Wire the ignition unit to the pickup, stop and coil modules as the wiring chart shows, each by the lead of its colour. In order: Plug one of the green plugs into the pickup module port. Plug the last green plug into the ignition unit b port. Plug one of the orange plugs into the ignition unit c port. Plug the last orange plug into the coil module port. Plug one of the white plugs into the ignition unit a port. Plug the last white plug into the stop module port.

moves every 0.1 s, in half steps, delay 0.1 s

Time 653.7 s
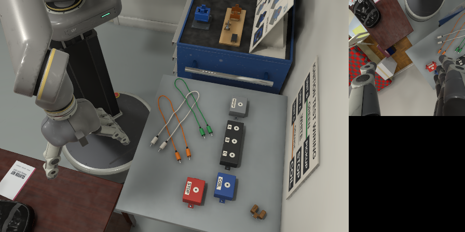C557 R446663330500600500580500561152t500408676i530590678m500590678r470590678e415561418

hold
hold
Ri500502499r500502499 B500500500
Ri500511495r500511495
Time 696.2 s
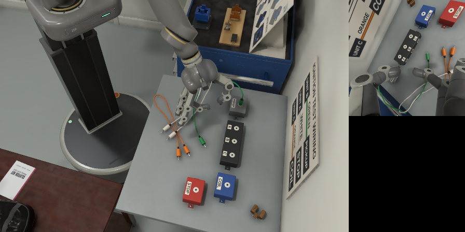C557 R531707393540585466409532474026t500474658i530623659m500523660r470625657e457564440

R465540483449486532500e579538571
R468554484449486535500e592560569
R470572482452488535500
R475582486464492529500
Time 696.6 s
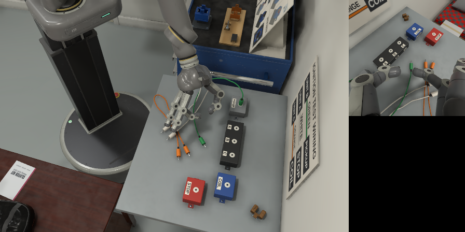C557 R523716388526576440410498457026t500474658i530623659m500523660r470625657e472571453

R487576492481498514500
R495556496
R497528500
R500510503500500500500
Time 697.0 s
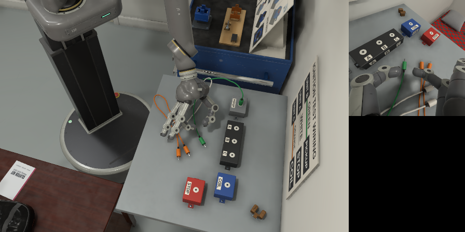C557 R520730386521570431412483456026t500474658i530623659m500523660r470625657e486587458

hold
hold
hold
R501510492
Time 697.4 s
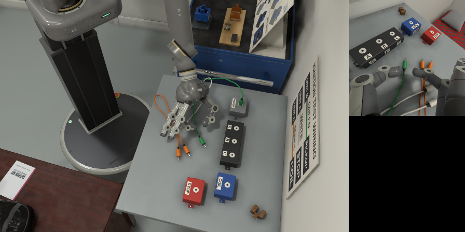C557 R520730386521570431412483456026t500474658i530623659m500523660r470625657e486588458

R505522484500502500500
R507530480500504500500
R506532481
R505532484500502500500
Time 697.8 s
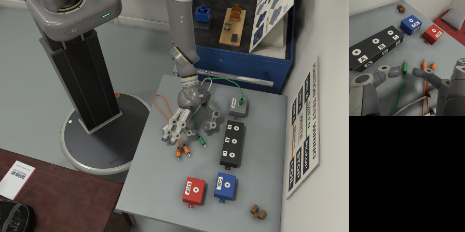C557 R522735383519570431411483458026t500474658i530623659m500523660r470625657e488593456

R505530489500502500500
R501524494
R500516497
R500510500
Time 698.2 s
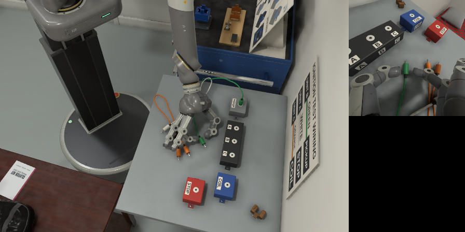C557 R522742381518570431410483459026t500474658i530623659m500523660r470625657e491599454

R500508500
hold
hold
Rt500504500i500502498m500496500
Rt500505500m500495500
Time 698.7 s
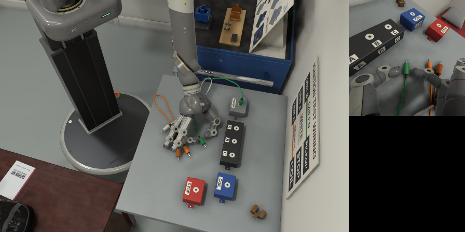C557 R522743381519570431410483459025t500474658i530623659m500523660r470625657e491600454

Rm500495500
Rt500504500m500495500
Rt500503500m500495500
Rt500503500m500495500
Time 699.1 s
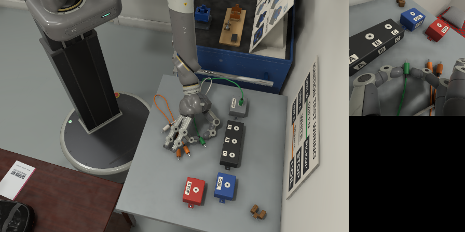C557 R522743381519570431410483459016t500479658i530622660m500518660r470625657e491601454

Rt500504500m500495500
Rt500504500m500495500
Rt500499500m500499500
Rt500505496i500501499m500490494r500497503
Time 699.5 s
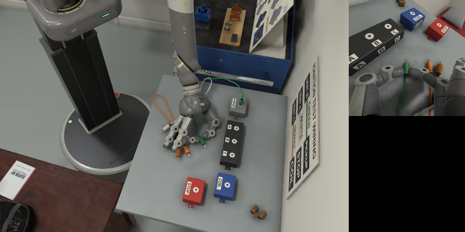C557 R522743381519570431410483459008t500482658i530622660m500513660r470625657e491601454

Rt500511493i500498502m500481487r500493506
Rt500514492i500494505m500478485r500493506
Rt500511494i500491507m500482489r500492506
R500492500t500508495i500490507m500486492r500492506
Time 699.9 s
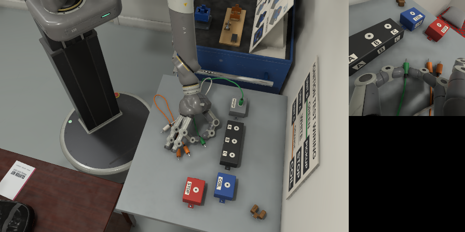C557 R522743381519570431410483459007t500482658i530619662m500512660r470619662e491601454

R502484499t500507496i500492506m500488493r500492506
R502474499i500493504r500492505
R500466500i500494504r500492505
R499460498i500497502r500492505
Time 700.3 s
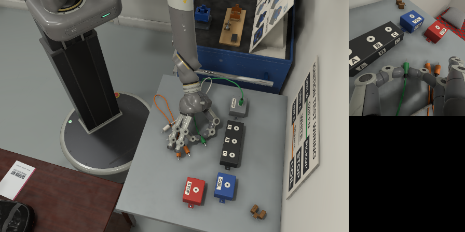C557 R523740381519570431410483459007t500482658i530609670m500512660r470610668e490598454

R499460498i500496502r500492505
R499474498i500498501r500493504
hold
Ri500497501
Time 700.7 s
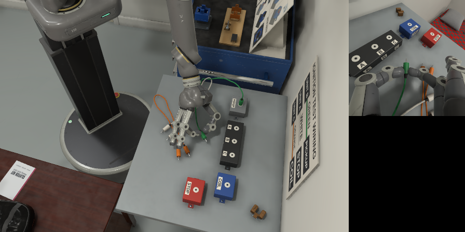C557 R522732381519570431410483459007t500482658i530603673m500512660r470601674e488591456

hold
R500494500
R500474500502500499500i500496502r500498500
R503450500504502495500
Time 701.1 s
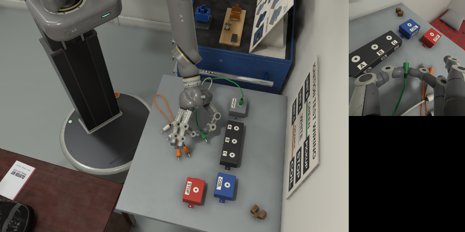C557 R522732381519570431410483459007t500482658i530600674m500512660r470599675e487591456

R506424498514506485500i500496502m500487492r500498501
R511410495525510474500m500488493r500498501
R516414491537514466500m500487492
R520426490544516462500t500509494i500498500m500484490
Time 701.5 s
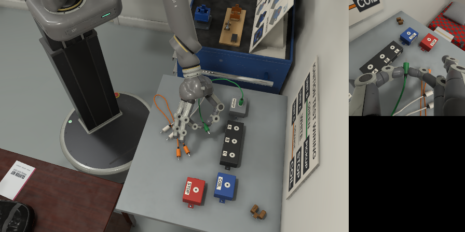C557 R524717381524574437408498462007t500482658i530596676m500512660r470596676e476576453

R524440492550518463500t500511493m500482488
R526452491551520465500t500513491m500478485
R527464490554520468500t500515490m500476483
R527472490558520470500t500516490m500475482
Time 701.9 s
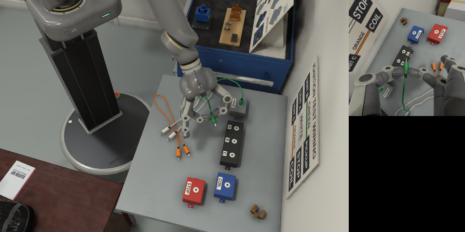C557 R529703380538583460408534482007t500482658i530594676m500512660r470595676e457565440

R530480490560522473500t500518490m500473482e469512444
R532486489561522475500t500518489e483524443
R529496489563522481500e497536442
R530504490565522484500
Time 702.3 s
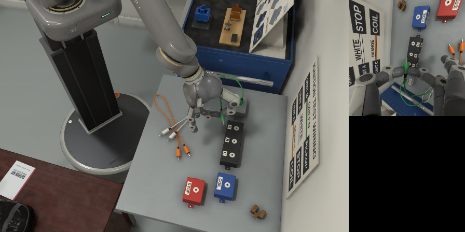C557 R536699378551585489416552516007t500482659i530594676m500512660r470595676e451566429

R530512490566520489500
R529520489564520493500
R529530489565518497500
R528540492566516499500
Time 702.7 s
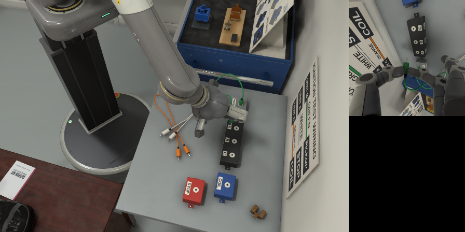C557 R543700377558579520426541553006t500482659i530594676m500512660r470595676e453579416

R526556491561514502500
R523568491556512506500e523636443
R516572495541508505500e527622466
R510568500521504502500e520592480
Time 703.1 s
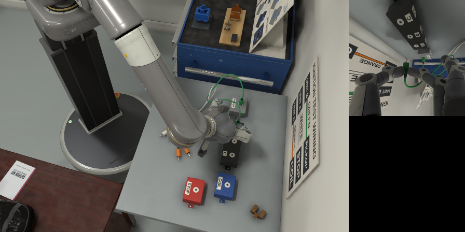C557 R549711376560565547433509573006t500482659i530594676m500512660r470595676e457605402

R503546500510502500500
R500520500t500516490i500499501m500476484r500499500
Rt500513492i500496502m500481488r500496502
Rt500509494i500495502m500486492r500495502
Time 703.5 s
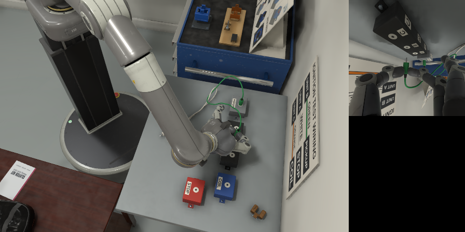C557 R550721376560560553434500575006t500482659i530594676m500512660r470594676e459618399

Ri500498501m500487492r500498501
Ri500501500r500501499
Ri500503499r500503499
R500508500502500496500
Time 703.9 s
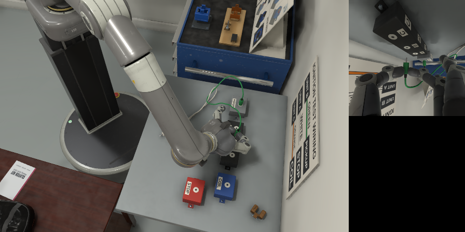C557 R550721376560560553434500575007t500482658i530591678m500512661r470591678e459618399

R497520500506500491500
R496526498506500491500
R498524497503500490500
R498520501502502493500
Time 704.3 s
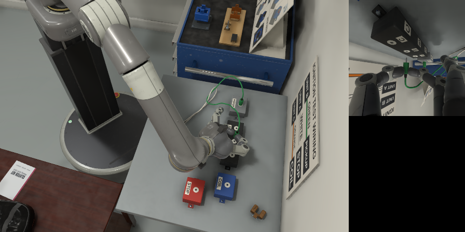C557 R550725375562556554434501575007t500482658i530593677m500512661r470594677e458623397

R498518501
R499514498
R500514500
hold
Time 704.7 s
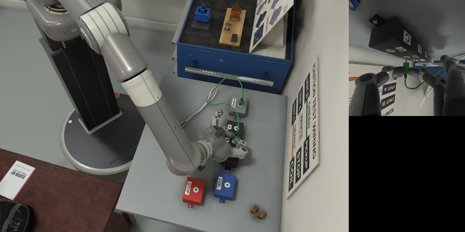C557 R549729376564553555434502575007t500482658i530593677m500512661r470594677e457627396

R500504500t500510494i500501499m500485491r500501499
Rt500511494m500483490
Rt500510494m500485491r500500499
Rt500512492m500481488
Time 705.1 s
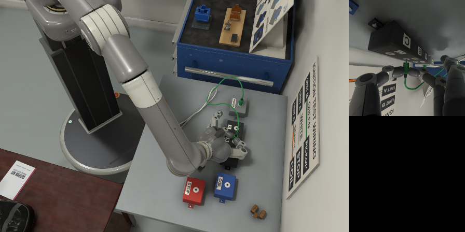C557 R550730376565553555434502575007t500482658i530594676m500512660r470594676e457628396

R500504500t500514491m500478486
R501510502t500516490m500476484r500501500
R501514502t500518488m500473481
R501514502
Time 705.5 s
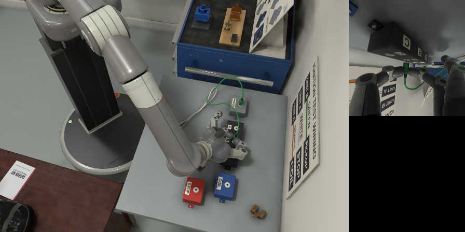C557 R550731376565553554434502575007t500482659i530594676m500512660r470595676e458629396

R500514500
R500518500
R501520502
R501520502
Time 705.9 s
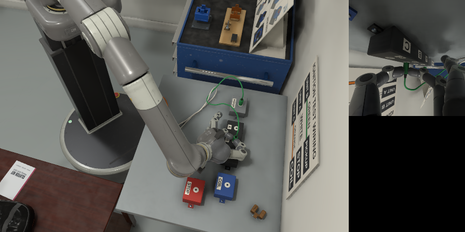C557 R550732376565553554434503575007t500482659i530594676m500512660r470595676e458631396

R500518503
R500518503
hold
R501514502
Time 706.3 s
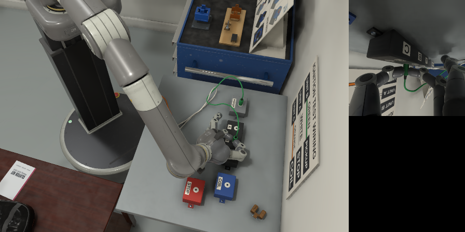C557 R550733376565553554434503575007t500482659i530594676m500512660r470595676e458632395

hold
R501510502
R500506500
R500500500
R500496500
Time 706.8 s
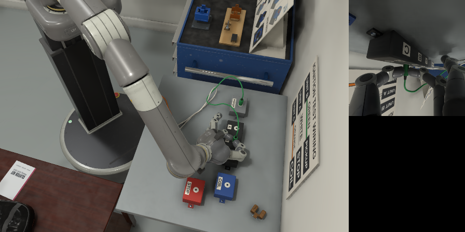C557 R550733376565553554434503575007t500482659i530594676m500512660r470595676e458632395

R500494500m500474483
Rt500514491i500499501m500479487r500498501
Rt500516489m500477485r500499501
Rt500518488m500475482
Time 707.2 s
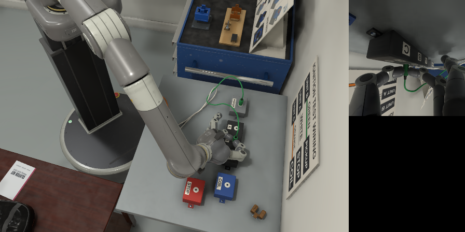C557 R549733376564554555434502575006t500482659i530594676m500512661r470594676e458631396

Rt500518487i500501500m500474481
Rt500511493i500501500m500483490
R500498500t500502499m500497499
R500500500t500499500i500499500m500501500
Rt500497500m500503500
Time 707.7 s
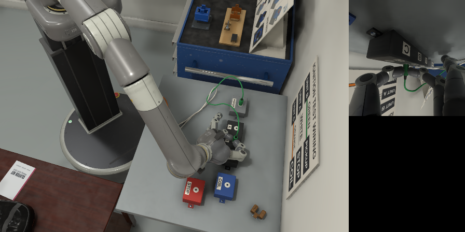C557 R550733376564554555434502575007t500482659i530595677m500512661r470594677e458631396

R499502498t500495500m500504500
R496500498t500493500i500506497m500508500r500506497
R492496496t500493499i500518490m500510499r500517491
R487486489t500496499i500520489m500507499r500517491
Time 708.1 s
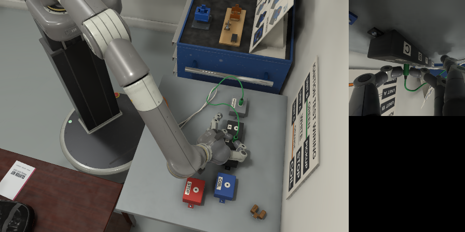C557 R549733375565553555434502575018t500477659i530596675m500518661r470597676e457631395

R479472485i500519488r500516490
R470454482498498501500i500515489r500513490
R467442485490498500500i500510492r500511491
R469442491472496498500i500507495r500509492
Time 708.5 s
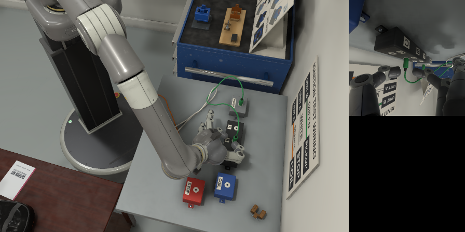C557 R545727372564554554434503575026t500474658i530617663m500523660r470615665e455625394

R470446497454494499500
R471450501443492500500t500501500
R469456505438490503500r500502499
R468464506434486508500
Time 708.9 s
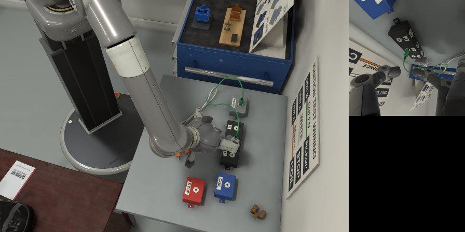C557 R538715371564567537432527568026t500474658i530624657m500523660r470624657e454599402

R467470509434484511500
R468474511436484517500
R469480512438484521500i500500499e504428579
R469486512438482523500
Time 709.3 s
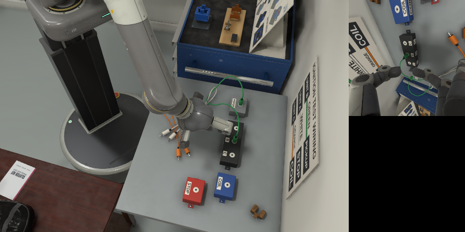C557 R531709371556583507423549541025t500475658i530624657m500523660r470625657e455577420

R468492514440480527500i500501499
R468498514445482530500
R471504514448484533500
R471512514450482537500
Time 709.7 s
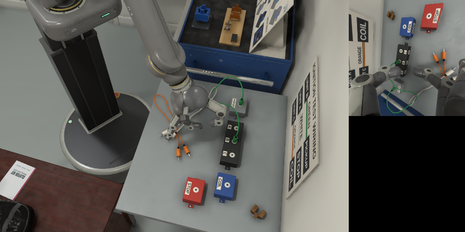C557 R523706373541588475410544506025t500475658i530625656m500523660r470625657e454566433

R466520515450482539500
R467530516450484544500
R467540516454486546500
R469558515457486546500
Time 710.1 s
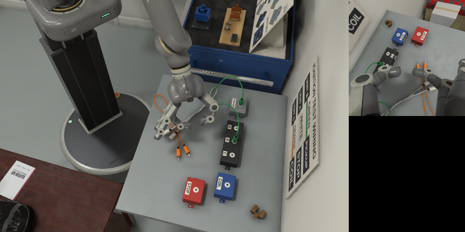C557 R514711376519581444403509479025t500475658i530625657m500523660r470625657e467569447

R469576512461488546500
R480580510474494532500e591596550
R492574506488500514500e563580528
R497548502495500504500
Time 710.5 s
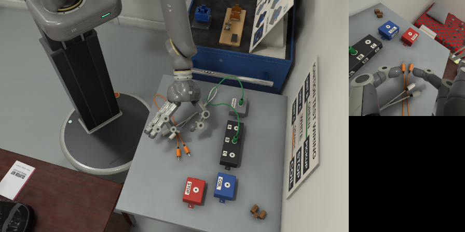C557 R508725378503569428406477474025t500475658i530625657m500523660r470625657e485587456

R497522500
R500506500
hold
hold
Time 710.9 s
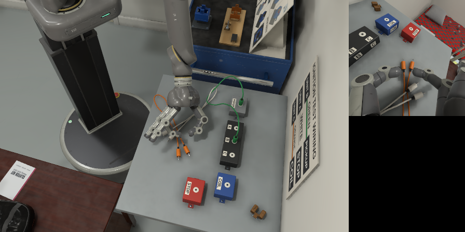C557 R508730378503568427407476474025t500475658i530625657m500523660r470625657e487590457

hold
R500510493500496500500
R500522483500490500500
R499530478500488500500
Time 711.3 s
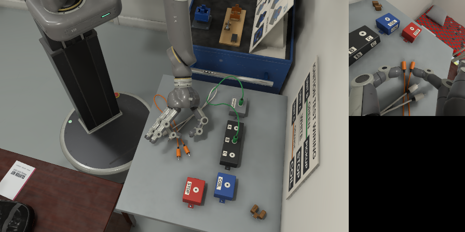C557 R508732377504568427407476472025t500475658i530625657m500523660r470625657e487591456

R500532480502486499500
R501532484502488499500
R499530488500492500500
R500524493500494500500
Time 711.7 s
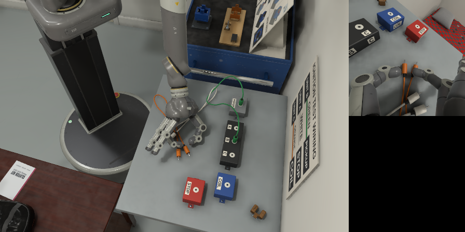C557 R508739373511569428410476464025t500475658i530625657m500523660r470625657e489596451

R499516496
R499510498
R500506500
hold
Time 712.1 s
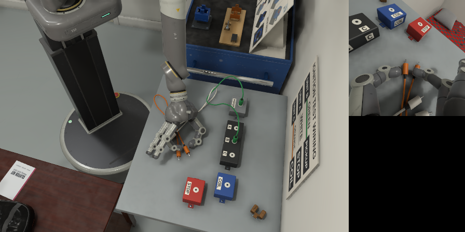C557 R508742372512569428411476462025t500475657i530625657m500523660r470625657e490600449

hold
Rt500504501m500496501
hold
Rt500505500m500495500
Rt500504500m500495500
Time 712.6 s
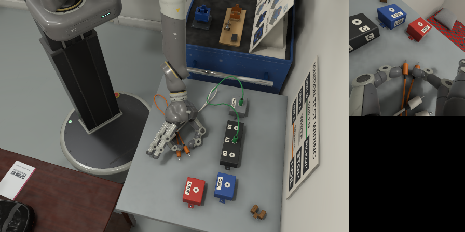C557 R508742372512569428411476462020t500477658i530625657m500521660r470625657e490600449

Rt500503500m500495500
Rt500503500m500496501
Rt500504499m500495500
Rt500504500m500495500
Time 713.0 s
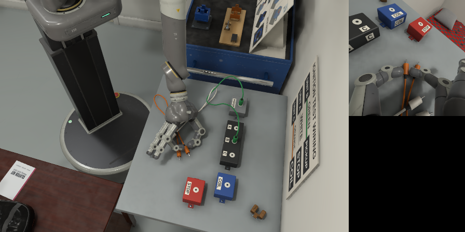C557 R508742372512569428411476462011t500481658i530625657m500515660r470625657e490600449

Rt500504500m500495500
Rt500502499i500499501m500495498
Rt500508494i500494505m500485491r500497503
Rt500514490i500493506m500476483r500493506
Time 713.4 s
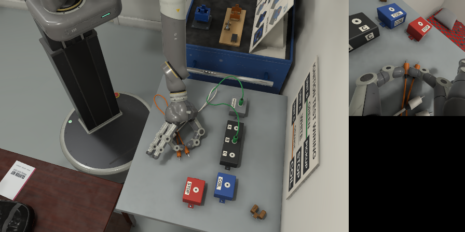C557 R508742372512569428411476462007t500483659i530625657m500513661r470625657e490600449

R500498500t500517489i500492506m500474481r500491508
R500488500t500518488i500492506m500472480r500492506
R500478500t500517489i500492506m500474482r500492506
R500468500t500514491i500492505m500479487r500491506
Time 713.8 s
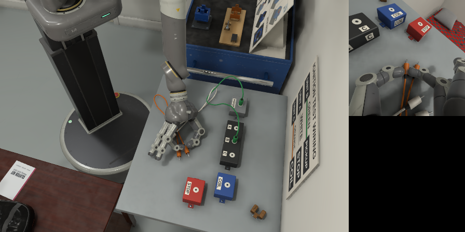C557 R508741372512569428411476462007t500482659i530616664m500512660r470616664e489599449

R500464500t500511493i500492505m500484491r500494504
R500458500t500510494i500492505m500486492r500499501
R497466500i500492505
R500484500i500492505r500504497
